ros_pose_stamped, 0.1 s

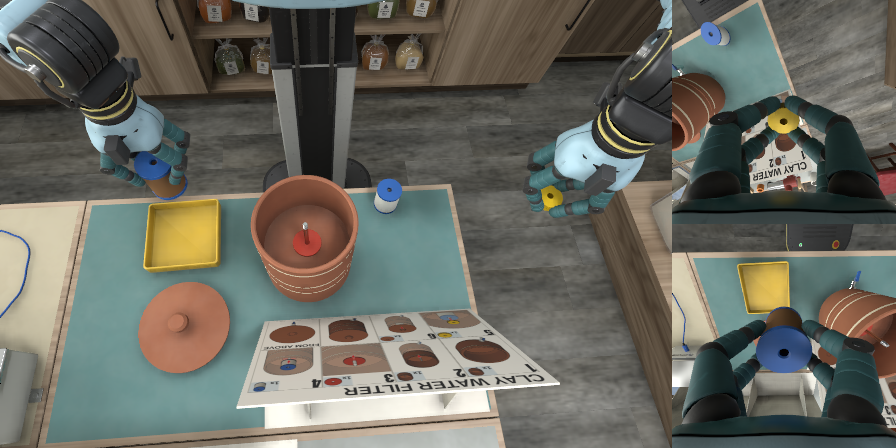R 363 -244 312, 0 1 -100, 0 100 1, 36, tips 19 -26 130, 19 26 131, -19 25 131, -19 -25 131. L 458 300 350, 0 0 -100, 38 93 0, 4, tips 20 8 129, 19 -12 130, -19 -13 130, -19 11 130. Base. Camera 686 -19 818, -40 5 -92, 7 100 3
right_pose: {position: {x: 0.3632, y: -0.2442, z: 0.3119}, orientation: {x: 0.000, y: 1.000, z: 0.003, w: 0.001}}
right_gripper: {position: 0.0356}
right_thumb: {thumb_x: 0.0191, thumb_y: -0.0256, thumb_z: 0.1303}
right_index: {index_x: 0.0186, index_y: 0.0262, index_z: 0.1305}
right_middle: {middle_x: -0.0186, middle_y: 0.0251, middle_z: 0.1306}
right_ring: {ring_x: -0.0186, ring_y: -0.0249, ring_z: 0.1307}
left_pose: {position: {x: 0.4583, y: 0.3001, z: 0.3502}, orientation: {x: 0.193, y: 0.981, z: -0.002, w: 0.000}}
left_gripper: {position: 0.0037}
left_thumb: {thumb_x: 0.0199, thumb_y: 0.0083, thumb_z: 0.1292}
left_index: {index_x: 0.0186, index_y: -0.0116, index_z: 0.1296}
left_middle: {middle_x: -0.0186, middle_y: -0.0130, middle_z: 0.1300}
left_ring: {ring_x: -0.0186, ring_y: 0.0113, ring_z: 0.1304}
base: {forward: 0.0000, left: 0.0000, turn_left: 0.000}

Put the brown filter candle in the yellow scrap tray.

right_pose: {position: {x: 0.3520, y: -0.2809, z: 0.2848}, orientation: {x: 0.000, y: 1.000, z: 0.000, w: -0.001}}
right_gripper: {position: 0.0209}
right_thumb: {thumb_x: 0.0189, thumb_y: -0.0109, thumb_z: 0.1264}
right_index: {index_x: 0.0206, index_y: 0.0022, index_z: 0.1225}
right_middle: {middle_x: -0.0166, middle_y: 0.0021, middle_z: 0.1226}
right_ring: {ring_x: -0.0166, ring_y: -0.0019, ring_z: 0.1227}
left_pose: {position: {x: 0.4584, y: 0.2999, z: 0.3500}, orientation: {x: 0.193, y: 0.981, z: -0.002, w: 0.000}}
left_gripper: {position: 0.0000}
left_thumb: {thumb_x: 0.0191, thumb_y: 0.0011, thumb_z: 0.1260}
left_index: {index_x: 0.0186, index_y: 0.0009, index_z: 0.1241}
left_middle: {middle_x: -0.0186, middle_y: 0.0010, middle_z: 0.1236}
left_ring: {ring_x: -0.0186, ring_y: -0.0031, ring_z: 0.1238}
base: {forward: 0.0001, left: 0.0001, turn_left: 0.000}
